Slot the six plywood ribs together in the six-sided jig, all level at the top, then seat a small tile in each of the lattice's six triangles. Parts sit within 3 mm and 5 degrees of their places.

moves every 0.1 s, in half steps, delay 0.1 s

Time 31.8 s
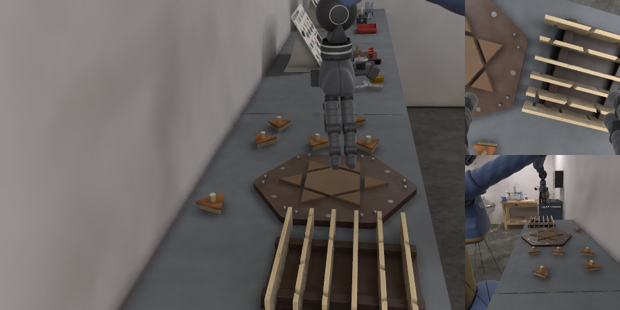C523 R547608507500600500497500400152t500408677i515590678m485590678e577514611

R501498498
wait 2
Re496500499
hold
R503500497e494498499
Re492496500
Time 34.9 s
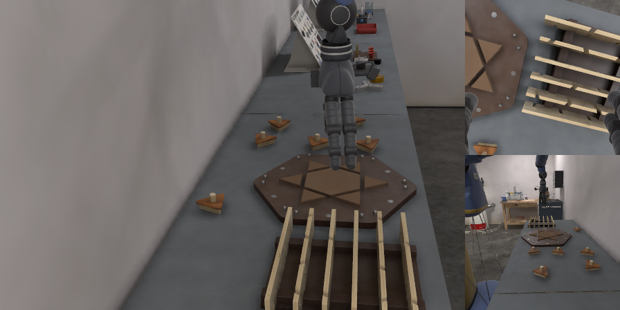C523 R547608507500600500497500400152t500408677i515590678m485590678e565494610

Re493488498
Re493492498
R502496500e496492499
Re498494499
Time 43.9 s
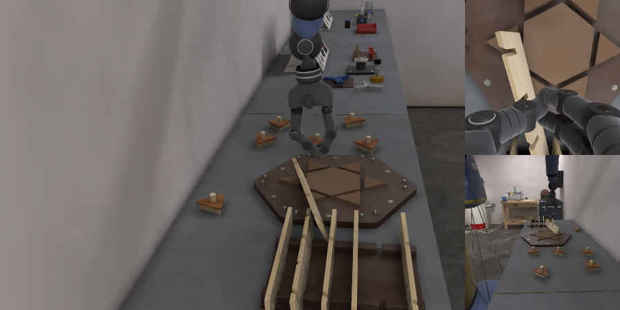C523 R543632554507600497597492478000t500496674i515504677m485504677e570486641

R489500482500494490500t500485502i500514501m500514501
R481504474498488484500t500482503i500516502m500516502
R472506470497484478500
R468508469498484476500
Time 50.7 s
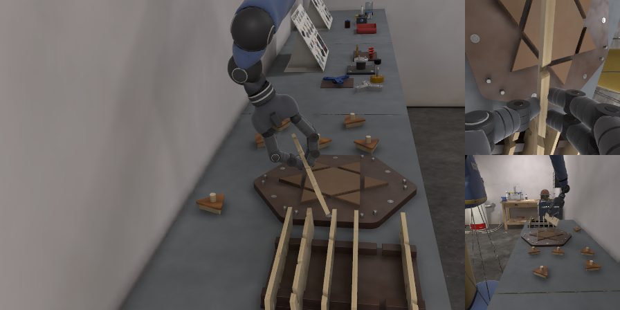C523 R533631539547588502588453504003t500488676i515513677m485513678e562497605

R509498537499508513500
R511498563501514520500
R514498583500518527500e523482630
R518496590499520529500
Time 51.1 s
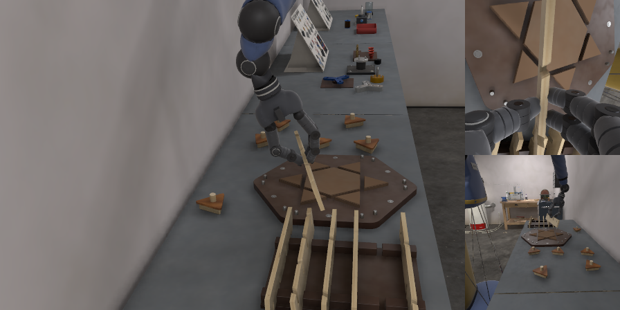C523 R534632547539592500592461499003t500488676i515513677m485513678e563495620

R519496594501520531500
R516496591503520530500
R513498573504516524500
R511502553504512517500e524496558
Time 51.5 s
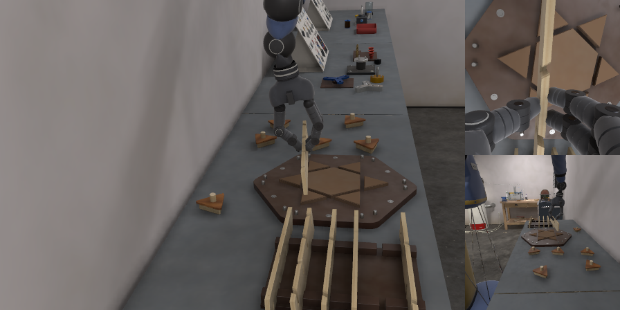C523 R537632567516599497597483485003t500488676i515513677m485513678e572491650

R507514529502508510500e510506526
R505528511501504504500e499520506
R502540501
R502544500
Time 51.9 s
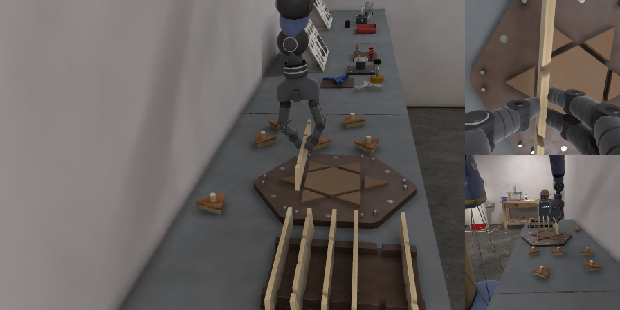C523 R538635575508600498597492478003t500488676i515513677m485513678e575491658

R502534500
R502518500
R503506497500500502500
hold
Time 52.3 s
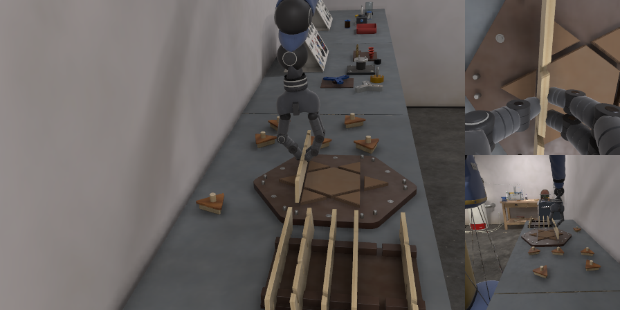C523 R538643575508600498597492478003t500488676i515513677m485513678e574497657

hold
hold
R498500499500500498500
R495506497499500496500
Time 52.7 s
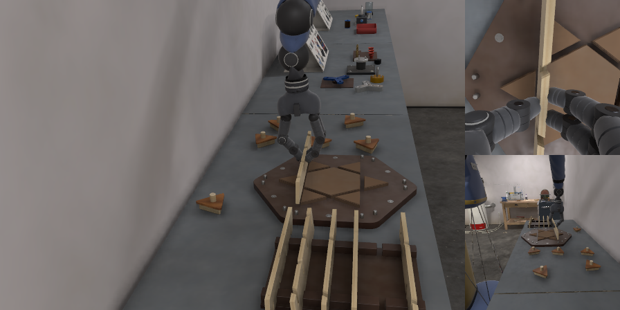C523 R538644575507600498597492478003t500488676i515513677m485513678e573497657

R497508497
R499506496500500498500
R501506496
R501510498
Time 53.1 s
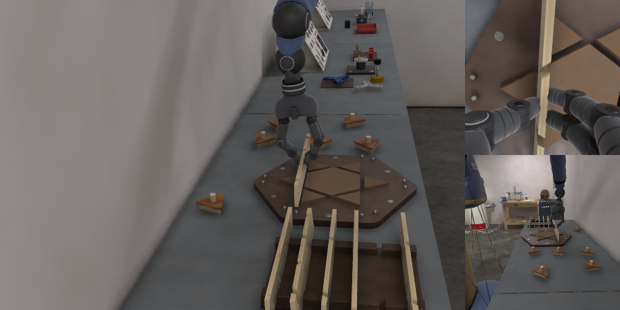C523 R537646575510600497597490478003t500488676i515513677m485513678e573499656

R501514498
R501516498
R501510498
R501504498
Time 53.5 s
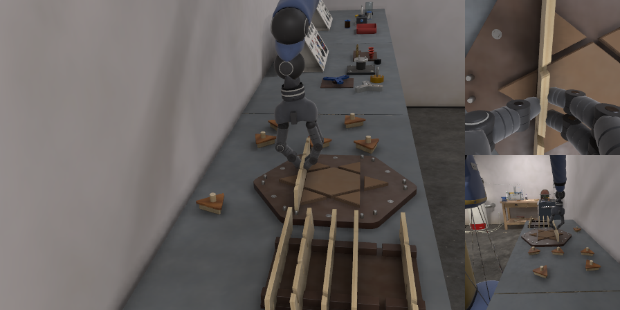C523 R537650575510599497597490478003t500488676i515513677m485513678e572502655

hold
Rt500522489m500481491
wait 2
Rt500512495i500490496m500490496
Rt500501500i500499500m500500501
